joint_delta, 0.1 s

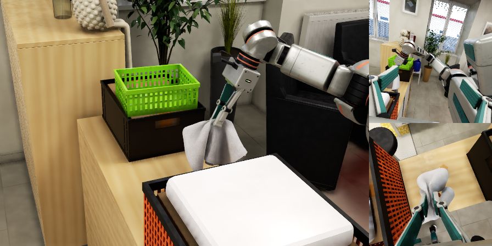R joints 116 58 -78 112 -135 123 17, 585 -341 1072, 40 -4 -92, -11 -99 0, 13. L joints 80 32 -12 127 -85 78 -16, 348 72 1329, -8 -99 -7, -100 8 -1, 144. Torso joints 206. Camera 1159 653 1662, -38 -80 -47, -91 41 4

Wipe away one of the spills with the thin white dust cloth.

R420540499554475436566494 L499500501500500500500500
